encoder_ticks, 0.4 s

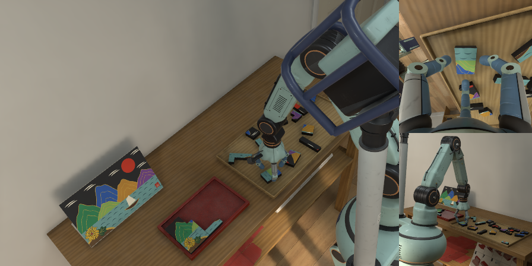R joints -8 23 130 -3 20 53, 343 51 43, 0 0 -100, 73 -68 0, 62, tips 0 -39 147, 33 19 147, -34 20 147. Torso joints 278. Base. Camera -226 748 1221, 56 -40 -73, -69 -71 -13
1959,2305,3530,2015,2272,2653,62,0,-39,147,33,19,147,-34,20,147,278,0,0,2048

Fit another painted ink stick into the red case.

1960,2326,3530,2010,2251,2658,61,0,-39,147,33,20,147,-34,20,147,278,0,0,2048
